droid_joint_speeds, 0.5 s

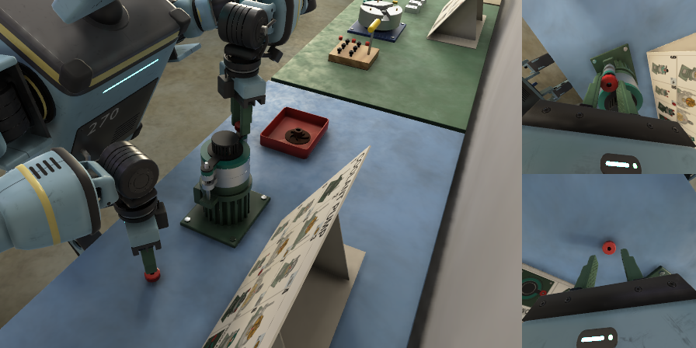R joints 128 61 -100 133 -89 85 -158, 382 -249 66, 0 0 -100, -76 64 0, 42. L joints 138 22 -86 109 110 -93 -36, 412 41 201, -2 -1 -100, 83 -55 -1, 29. Torso joints 367. Base. Camera 793 -614 707, -34 68 -65, 88 47 3

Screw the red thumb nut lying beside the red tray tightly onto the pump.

[0.00, 0.00, 0.00, 0.00, 0.00, 0.00, 0.00, 0.61, -0.17, -0.02, 0.19, 0.00, -0.10, -0.16, -2.02, 1.00, -0.001, 0.000, 0.000, 0.000]
